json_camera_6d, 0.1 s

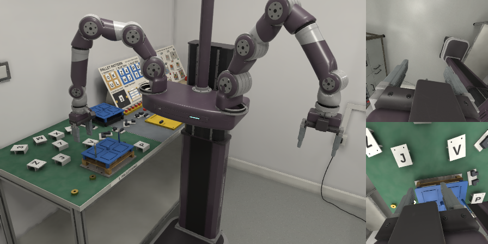R -457 64 1425, -3 91 42, 47 -36 81, 68. L 437 82 1017, -4 90 43, -88 -24 42, 94. Base. Camera 817, 4 -90 -43
{"right": {"position": [-0.457, 0.064, 1.425], "rotation": [-0.885, -0.218, 0.411, 0.465, -0.364, 0.807], "gripper": 0.068}, "left": {"position": [0.437, 0.082, 1.017], "rotation": [-0.477, 0.361, -0.801, -0.878, -0.238, 0.415], "gripper": 0.094}, "base": [0.000, 0.000, 0.000]}

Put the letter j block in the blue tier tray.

{"right": {"position": [-0.508, 0.075, 1.421], "rotation": [-0.892, -0.225, 0.393, 0.451, -0.369, 0.813], "gripper": 0.068}, "left": {"position": [0.437, 0.082, 1.017], "rotation": [-0.477, 0.361, -0.801, -0.878, -0.237, 0.416], "gripper": 0.094}, "base": [0.000, 0.000, 0.000]}
